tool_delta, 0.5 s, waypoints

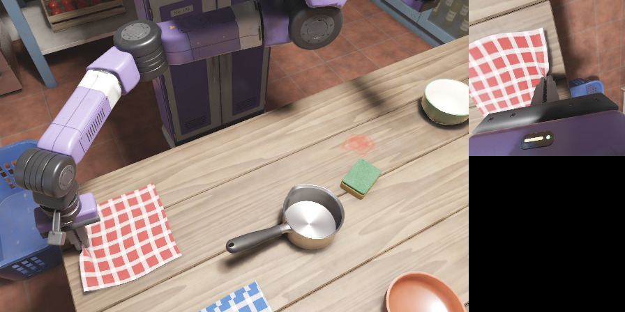R -344 789 359, -8 100 -3, -91 -9 -40, 4. Camera 823, 0 80 61, 100 0 0

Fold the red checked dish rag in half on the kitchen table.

R499437450451500500501
